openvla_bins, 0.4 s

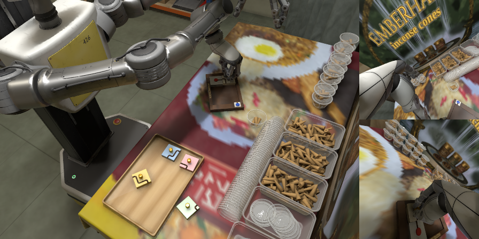R 186 -169 1025, 3 67 74, 79 43 -43, 2, tips 17 41 134, 26 59 136, 6 59 135, -11 47 60. L 216 -284 756, 8 62 78, -89 -31 33, 104, tips 9 10 133, 25 -112 135, 7 -113 135, -11 -113 131. Camera 754, -8 -62 -78

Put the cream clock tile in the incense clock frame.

128 130 130 129 132 128 0 128 128 128 128 128 128 128 128 128 128 128 128 128 128 128 128 128 128 255 128 128 128 128 128 128 128 128 128 128 128 128
